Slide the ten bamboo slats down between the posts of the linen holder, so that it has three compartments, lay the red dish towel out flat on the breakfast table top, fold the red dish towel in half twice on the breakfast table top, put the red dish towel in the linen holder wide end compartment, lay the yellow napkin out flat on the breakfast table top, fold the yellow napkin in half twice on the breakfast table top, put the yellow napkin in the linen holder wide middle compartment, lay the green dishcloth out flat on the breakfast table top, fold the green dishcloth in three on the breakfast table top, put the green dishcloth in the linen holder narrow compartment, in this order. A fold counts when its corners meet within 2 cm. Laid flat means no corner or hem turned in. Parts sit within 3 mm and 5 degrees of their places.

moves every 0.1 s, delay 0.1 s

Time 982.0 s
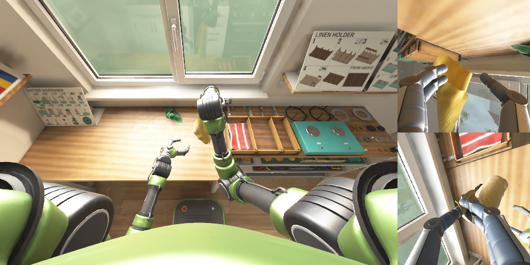C558 R513622367506588546490547412000t500497644i512501646m488504647e535647278 L474685345560547565426500568060t500539646i512462647m488462647e437648213 E500558

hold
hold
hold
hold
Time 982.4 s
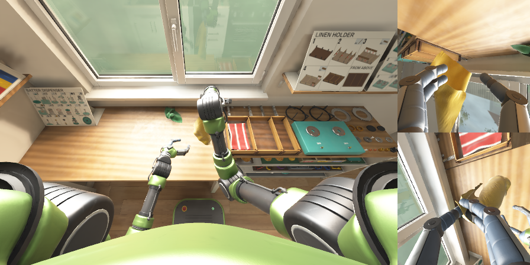C558 R513622367506588546490547412000t500497644i512501646m488504647e535647278 L474685345560547565426500568060t500539646i512462647m488462647e437648213 E500558

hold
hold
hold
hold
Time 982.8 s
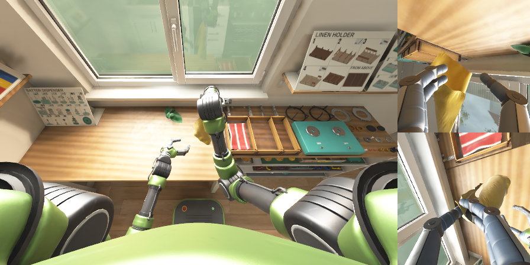C558 R513622367506588546490547412000t500497644i512501646m488504647e535647278 L474685345560547565426500568060t500539646i512462647m488462647e437648213 E500558

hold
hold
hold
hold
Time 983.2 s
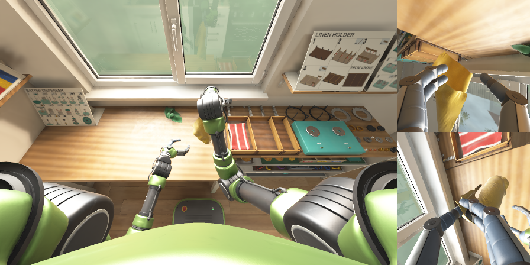C558 R513622367506588546490547412000t500497644i512501646m488504647e535647278 L474685345560547565426500568060t500539646i512462647m488462647e437648213 E500558

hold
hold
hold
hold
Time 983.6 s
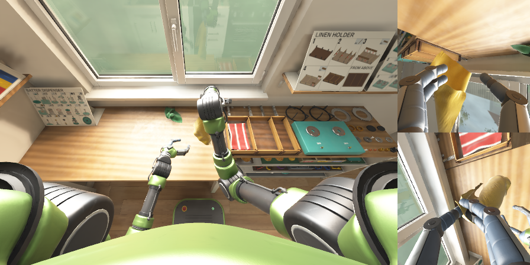C558 R513622367506588546490547412000t500497644i512501646m488504647e535647278 L474685345560547565426500568060t500539646i512462647m488462647e437648213 E500558

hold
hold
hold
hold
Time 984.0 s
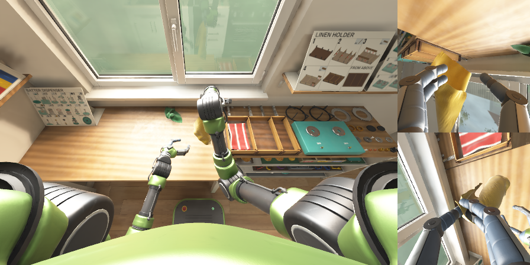C558 R513622367506588546490547412000t500497644i512501646m488504647e535647278 L474685345560547565426500568060t500539646i512462647m488462647e437648213 E500558

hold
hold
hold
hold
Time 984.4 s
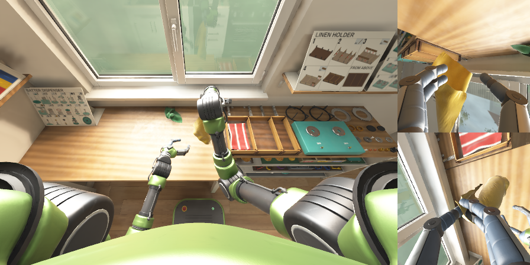C558 R513622367506588546490547412000t500497644i512501646m488504647e535647278 L474685345560547565426500568060t500539646i512462647m488462647e437648213 E500558

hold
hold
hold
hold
R500500498500499500500 L496499500499503499500t500495500i500505500m500505500
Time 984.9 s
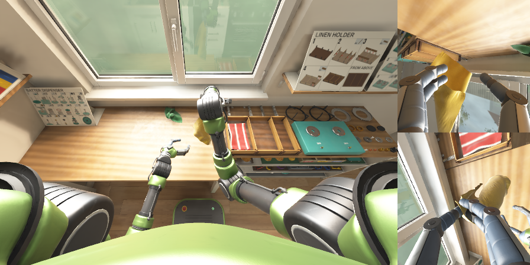C558 R513622367506588546490547412000t500497644i512501646m488504647e535647278 L474685345560547565426500568060t500539646i512462647m488462647e437648213 E500558

R499500497 L491497502498505499500
R498501495500498500500 L486495505497508498500t500495500i500505500m500505500
R497500494501497500500 L483493507497510498500t500495500i500505500m500506500
R497500492501497500500 L482491508497512497500t500495500i500505500m500506500
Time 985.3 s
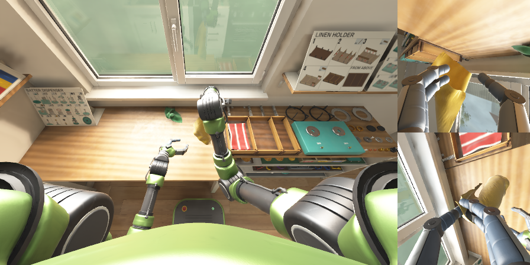C558 R513622367505589546491547412000t500497644i512501646m488504647e536647278 L472684346563548562429502570051t500535646i512466647m488466647e440649213 E500558

R496499492500496500500 L481489508497514497500t500496499i500503499m500503499
R496500491500496500500 L481487509497516496500t500488497i500509498m500509498
R496501491500496500500 L481488508497516496500t500497499i500502499m500503499
R496501491500496500500 L483488508497517496500t500502501i500500501m500499501
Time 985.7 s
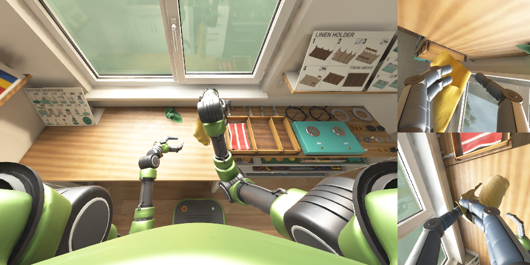C558 R511622365504588547493547412000t500497644i512501646m488504647e536648276 L467682348570548552437507578041t500530645i512471646m488472647e446651220 E500558

R496501491500496500500 L484488507497517497500m500497501
R496500491500496500500 L487488506496517497500
R496501491500496500500 L489489506496516497500t500501500
R497500491500496500500 L492490506496516496500
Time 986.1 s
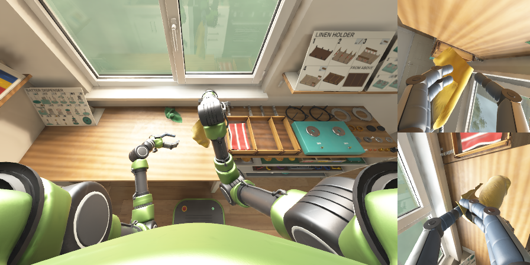C558 R510623362501588547498547412000t500497644i512501646m488504647e537648274 L461678351582546535455513588040t500529646i512472647m488473647e447654232 E500558

R497501491500496500500 L494491505496516496500
R497500491500496500500 L496490505496516496500
R497501491500495500500 L498490504496517497500
R496500491500495500500 L501490504495517497500
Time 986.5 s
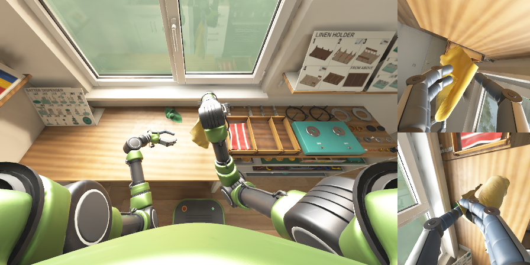C558 R509623360499588547502547412000t500497644i512501646m488505647e538649272 L459675352588543518472518594040t500529645i512472647m488472647e444654244 E500558

R496500491500496500500 L503490503495517497500
R496500491500496500500 L504490503495517496500
R496501490500496500500 L505490503495517496500
R496501490500496500500 L507491502496517496500
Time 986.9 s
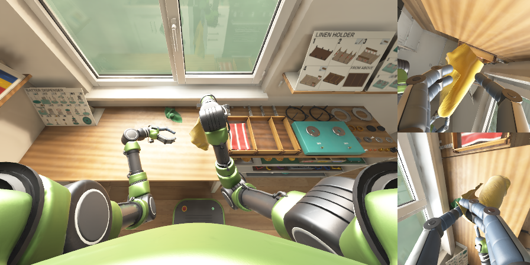C558 R507623357497588547506547412000t500497644i512501646m488505647e538650270 L459673353592540500490524597040t500529645i512472647m488472647e440654255 E500558

R497501491500496500500 L509491502496517496500
R497500491500496500500 L511491501496517496500
R497500491500496500500 L512490501495517497500
R497501490500495500500 L514490500495517497500
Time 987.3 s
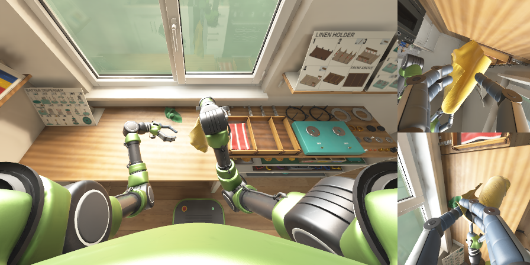C558 R506624355495588547510547412000t500497644i512501646m488505647e539650268 L462670353591536481509529595040t500529645i512472647m488472647e437652266 E500558

R496501491500495500500 L515490499495517497500
R496501491500496500500 L517490498496517496500
R496500492500496501500 L519489498496517496500
R496499492500496501500 L520490498496516496500
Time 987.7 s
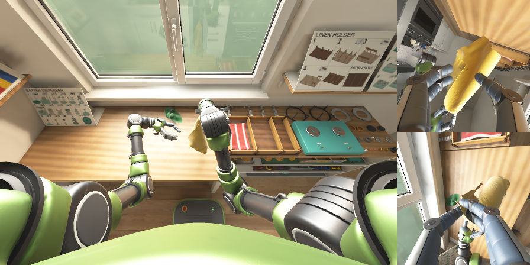C558 R504624352493588546514547413000t500498644i512501646m488504647e540651266 L466667353587531462528533590040t500529645i512472647m488472647e435649275 E500558

R497499493 L518492498496513497500
R499499494500497500500 L514494498497510498500
L509496499
hold
